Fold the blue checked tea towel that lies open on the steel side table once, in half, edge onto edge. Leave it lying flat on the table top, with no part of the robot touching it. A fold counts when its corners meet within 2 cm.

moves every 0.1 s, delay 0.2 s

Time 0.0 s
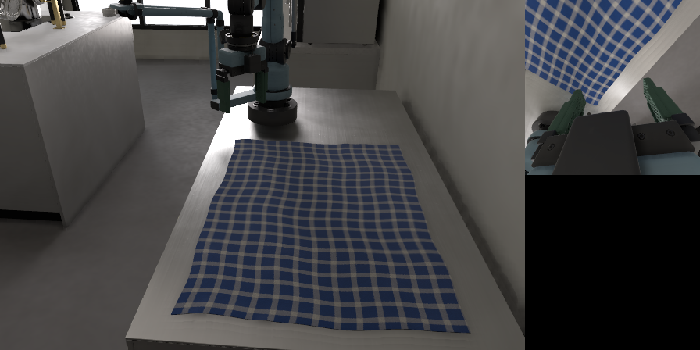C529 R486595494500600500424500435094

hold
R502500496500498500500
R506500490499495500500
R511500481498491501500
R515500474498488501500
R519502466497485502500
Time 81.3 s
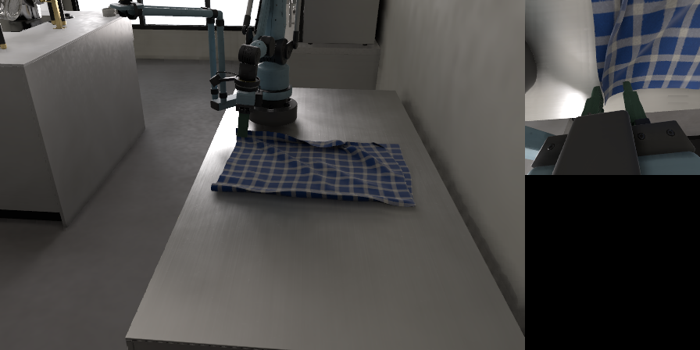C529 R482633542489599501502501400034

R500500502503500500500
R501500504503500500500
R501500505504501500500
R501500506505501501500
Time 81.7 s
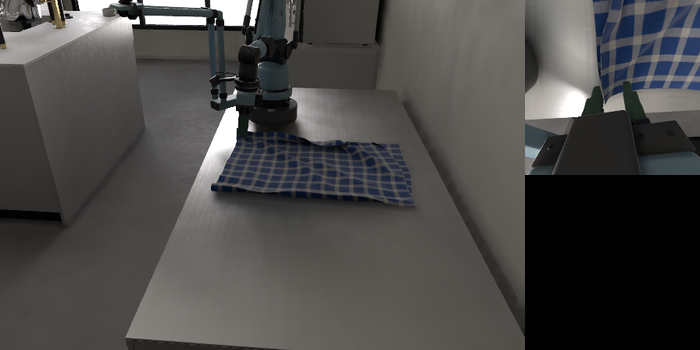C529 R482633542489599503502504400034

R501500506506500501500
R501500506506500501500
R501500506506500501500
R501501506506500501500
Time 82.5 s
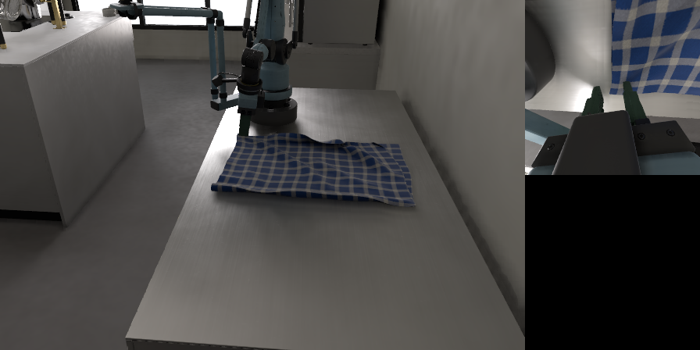C529 R483633547487597518501519402034

R500502503
R500502501502500500500
hold
R500500501
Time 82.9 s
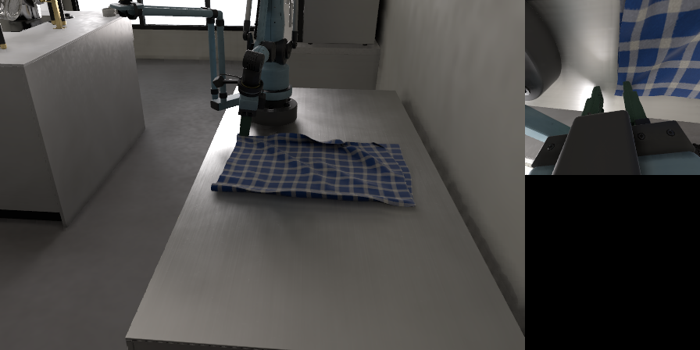C529 R483634549487596523500523403034

hold
hold
hold
R500495498
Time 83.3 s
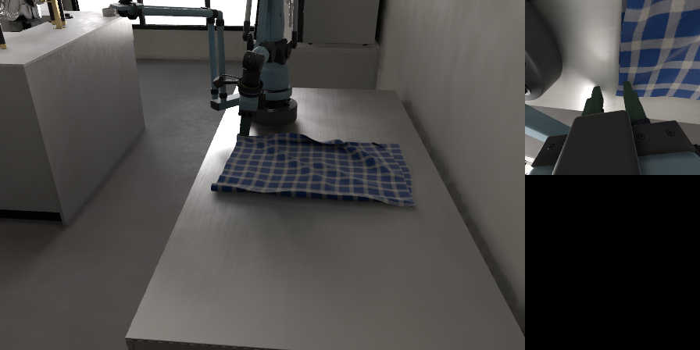C529 R483634549487596524500524403034

R501490497499500499500
R503486496
R505484496498500498500
R511485493497501498500
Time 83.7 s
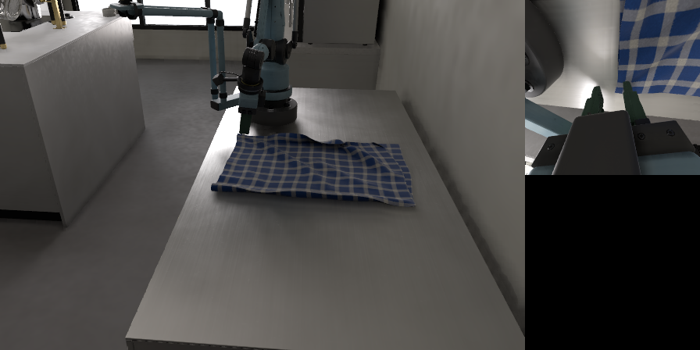C529 R483631549487596523500523403034

R517487490496501498504
R524490487495501498500
R529492486495502498510
R532494485495503498500
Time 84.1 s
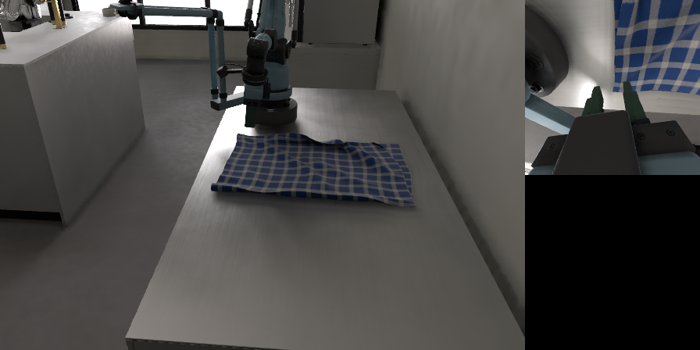C529 R489625545490598519500519402034

R533495486495503497507
R533497488495502497500
R532498489496502498506
R532499490497502498500
